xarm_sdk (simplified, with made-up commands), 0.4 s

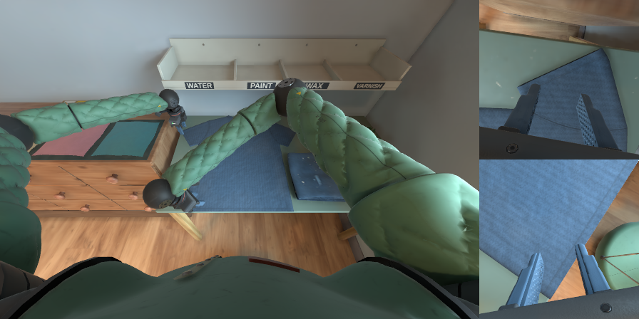R 413 175 857, 31 -32 -89, -71 -70 0, 39. L 846 333 854, 13 0 -99, 99 -8 13, 46. Base. Head 0 52. Camera 139 5 1481, 61 0 -79, 0 -100 0
right.set_servo_cartesian([413.0, 174.7, 856.7, 179.9, -26.6, -45.4])
right.set_gripper_position(301)
left.set_servo_cartesian([845.8, 333.5, 853.5, 172.7, -0.5, 85.4])
left.set_gripper_position(352)
base.move(0.0, 0.0, 0.0)
head.move(0.0, 51.9)

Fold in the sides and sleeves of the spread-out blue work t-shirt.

right.set_servo_cartesian([412.9, 211.6, 825.6, 180.1, -28.9, -48.4])
right.set_gripper_position(325)
left.set_servo_cartesian([848.2, 343.7, 818.4, 172.5, -0.4, 87.2])
left.set_gripper_position(321)
